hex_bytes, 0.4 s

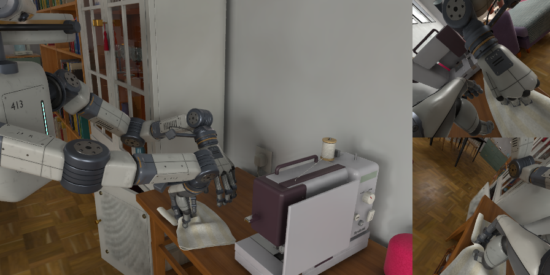R -67 496 789, 3 100 3, -52 -1 86, 6, tips 15 25 123, 21 45 123, 4 47 123, -13 47 122, -28 50 109. L 21 448 837, 0 100 -1, -50 1 87, 66, tips 15 -6 124, 21 -87 125, 4 -87 125, -13 -88 122, -27 -88 109. Camera 512, 0 32 95, 100 0 0

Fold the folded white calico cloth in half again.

7F6800712800800800FFF8128C17AD7F87B17D68087B77ED8008008008008008008008008008008008004E8800800800800800800800800800800800800800800800
